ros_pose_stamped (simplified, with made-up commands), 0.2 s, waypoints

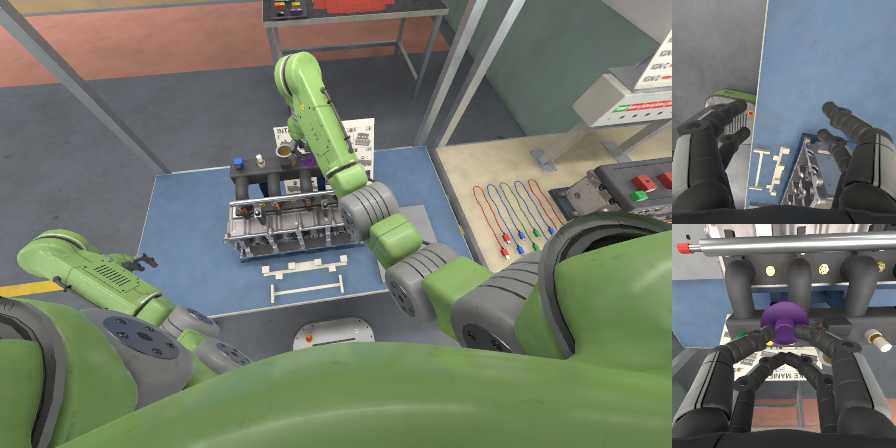R 628 -4 391, 16 -1 -99, 0 100 -1, 15, tips 19 -14 146, 18 17 146, -18 6 146, -18 -3 146. L 335 518 237, 0 0 -100, 98 18 0, 84, tips 18 50 146, 18 -50 147, -18 -50 147, -18 50 147. Base. Camera 96 -7 939, 45 -7 -89, -14 -99 0
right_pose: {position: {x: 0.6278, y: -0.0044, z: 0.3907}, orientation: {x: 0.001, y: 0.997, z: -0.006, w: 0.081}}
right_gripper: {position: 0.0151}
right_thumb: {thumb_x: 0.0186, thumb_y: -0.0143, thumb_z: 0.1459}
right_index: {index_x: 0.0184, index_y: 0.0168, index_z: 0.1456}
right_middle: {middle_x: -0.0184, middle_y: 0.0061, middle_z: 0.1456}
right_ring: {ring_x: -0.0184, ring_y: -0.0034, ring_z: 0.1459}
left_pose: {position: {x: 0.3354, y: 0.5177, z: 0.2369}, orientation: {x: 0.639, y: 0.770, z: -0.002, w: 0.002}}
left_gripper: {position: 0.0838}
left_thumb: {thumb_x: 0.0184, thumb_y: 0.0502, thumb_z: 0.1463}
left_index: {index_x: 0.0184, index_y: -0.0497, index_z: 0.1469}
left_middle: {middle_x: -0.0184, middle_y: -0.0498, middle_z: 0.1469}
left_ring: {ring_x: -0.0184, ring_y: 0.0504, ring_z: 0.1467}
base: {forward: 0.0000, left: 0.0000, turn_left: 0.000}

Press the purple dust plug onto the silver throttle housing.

right_pose: {position: {x: 0.6638, y: 0.0448, z: 0.3987}, orientation: {x: 0.000, y: 0.996, z: -0.001, w: 0.089}}
right_gripper: {position: 0.0005}
right_thumb: {thumb_x: 0.0185, thumb_y: 0.0114, thumb_z: 0.1320}
right_index: {index_x: 0.0184, index_y: -0.0202, index_z: 0.1247}
right_middle: {middle_x: -0.0184, middle_y: -0.0288, middle_z: 0.1207}
right_ring: {ring_x: -0.0184, ring_y: 0.0324, ring_z: 0.1190}
left_pose: {position: {x: 0.3353, y: 0.5177, z: 0.2368}, orientation: {x: 0.638, y: 0.770, z: -0.002, w: 0.002}}
left_gripper: {position: 0.0843}
left_thumb: {thumb_x: 0.0184, thumb_y: 0.0500, thumb_z: 0.1463}
left_index: {index_x: 0.0184, index_y: -0.0500, index_z: 0.1469}
left_middle: {middle_x: -0.0184, middle_y: -0.0501, middle_z: 0.1469}
left_ring: {ring_x: -0.0184, ring_y: 0.0505, ring_z: 0.1467}
base: {forward: -0.0002, left: -0.0001, turn_left: 0.000}
